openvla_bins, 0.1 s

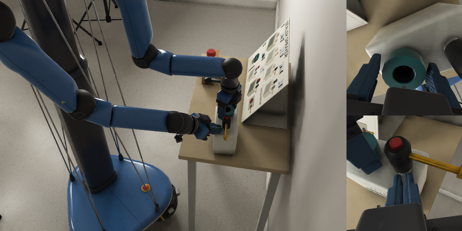R 169 52 1513, 76 13 64, 40 68 -61, 5. L 212 -18 1564, 3 66 75, -65 59 -48, 67. Base. Camera 1326, -4 -65 -76

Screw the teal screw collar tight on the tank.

128 128 128 128 128 128 20 128 128 128 128 127 127 182 128 128 128
